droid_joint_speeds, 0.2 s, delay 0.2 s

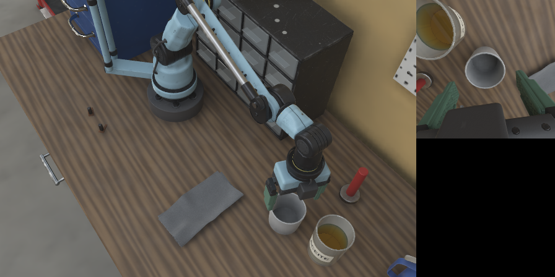R joints -46 30 111 0 90 22, 319 326 123, 0 0 -100, 40 -92 0, 94. Camera 752 214 934, -56 -9 -82, -16 99 0

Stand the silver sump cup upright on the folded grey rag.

[0.00, 0.21, 0.41, 0.00, 0.00, 0.00, 0.00]
